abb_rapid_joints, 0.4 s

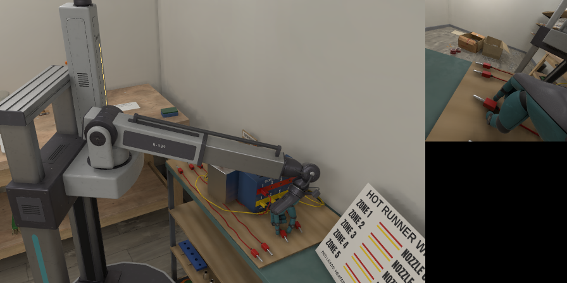R joints -1 79 263 -27 -110 166, 698 -95 876, 10 -29 -95, -94 -33 0, 11, tips 15 26 122, 15 68 123, 6 36 86, -8 31 78, -18 32 70. Torso joints 704. Base. Camera 555 -1292 1884, -8 87 -48, 99 10 1
MoveAbsJ [-1.0,78.9,262.7,-26.7,-110.0,165.7], vmax, fine, tool0;
g_MoveTo 11.1;
Set_thumb [15.1,26.3,121.9];
Set_index [15.4,68.5,123.0];
Set_middle [6.1,36.4,86.3];
Set_ring [-8.4,31.5,77.9];
Set_little [-18.4,32.5,70.2];
Set_torso [703.6];
Set_base [0.0,0.0,0.0];

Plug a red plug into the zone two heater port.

g_MoveTo 3.3;
Set_thumb [15.2,32.6,121.9];
Set_index [15.4,64.4,123.3];
Set_middle [5.8,35.9,86.2];
Set_ring [-8.5,30.8,76.8];
Set_little [-18.0,32.9,70.6];
Set_base [0.0,0.1,0.0];
